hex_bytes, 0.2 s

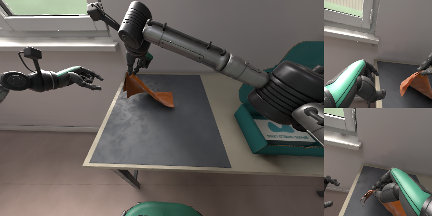R -123 231 410, -41 91 10, 25 0 97, 0, tips 15 38 125, 25 47 125, 2 46 125, -10 43 56, -22 42 51. L -271 280 401, 74 65 19, 19 8 -98, 28, tips 15 -17 124, 15 -77 126, 7 -43 75, -10 -40 67, -22 -38 60. Base. Head 3 34. Camera 394, -1 74 67, 100 1 0

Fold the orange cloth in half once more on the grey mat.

800800800800800800FFF80080080080080080080080080080080080080080080083386A83092887272DB4C800800800800800800800800800800800800800800800800800800800800
